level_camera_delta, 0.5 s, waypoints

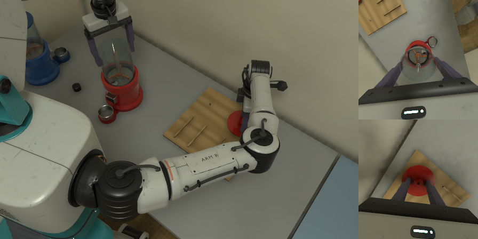R 226 963 641, 0 100 0, -16 0 -99, 54. L -213 769 776, 0 100 0, -83 0 -55, 110. Base. Camera 996, 0 83 56, 100 0 0

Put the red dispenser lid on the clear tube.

R500499500500500500446 L500499500499500499518 B500500500
